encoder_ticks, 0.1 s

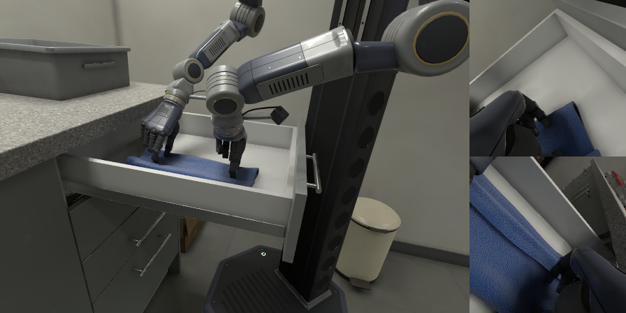R joints -60 -31 33 80 41 -17 -44, 330 -194 779, 14 -11 -98, 74 67 2, 22, tips 15 21 124, 15 72 125, 6 44 74, -10 41 66, -21 39 60. L joints -6 0 -37 67 -141 70 78, 191 -46 780, 0 0 -100, 64 77 1, 22, tips 15 -21 124, 15 -73 125, 6 -44 74, -10 -40 66, -22 -39 60. Torso joints 766. Camera 495 420 1067, -49 -77 -41, -85 52 7
1364,1697,2420,2963,2511,1852,1550,22,15,21,124,15,72,125,6,44,74,-10,41,66,-21,39,60,1984,2047,1628,2810,448,2846,2931,22,15,-21,124,15,-73,125,6,-44,74,-10,-40,66,-22,-39,60,766

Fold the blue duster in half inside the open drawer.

1322,1684,2429,2952,2554,1880,1538,30,16,11,124,15,82,126,6,44,74,-10,41,65,-21,39,60,1980,2049,1624,2811,436,2841,2944,30,15,-11,125,15,-82,125,6,-44,74,-10,-40,66,-21,-39,60,766
